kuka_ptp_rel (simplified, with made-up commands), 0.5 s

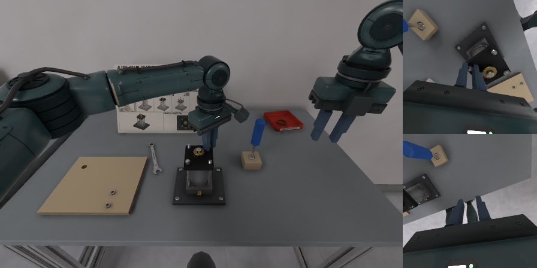R joints 102 58 -80 107 102 -107 -119, 420 -274 256, 0 0 -100, -17 -99 0, 28. L joints 96 6 -92 72 96 -90 105, 500 -24 158, 0 0 -100, -63 77 0, 12. Torso joints 356. Base. Head 0 38. Camera 116 0 497, 79 0 -62, 0 -100 0

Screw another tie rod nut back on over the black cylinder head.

R: PTP_REL {A1 -0.05, A2 0.00, A3 -0.02, A4 0.01, A5 -0.04, A6 0.05, A7 -0.01}
L: PTP_REL {A1 -1.27, A2 0.20, A3 1.78, A4 0.01, A5 -1.63, A6 -0.88, A7 -56.57}
L: GRIP(0.1)
